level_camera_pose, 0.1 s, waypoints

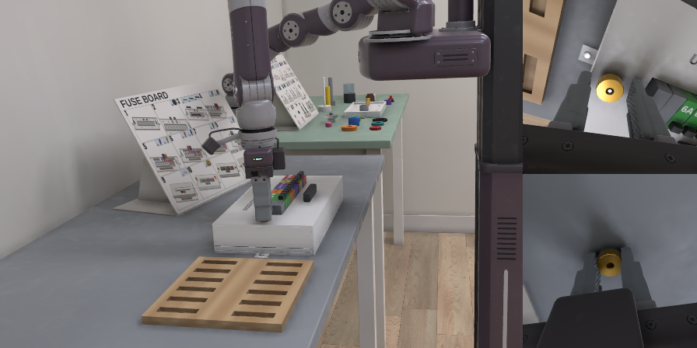R -87 409 2005, 0 100 0, 30 0 95, 25. L -17 348 1210, 2 100 0, 5 0 100, 40. Base. Camera 427, -1 22 97, 100 6 0
R478602751500600500530500595025 L496587553502600500505500600040 B500500500

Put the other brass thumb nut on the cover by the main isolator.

R478602751500600500530500595000 B500499500
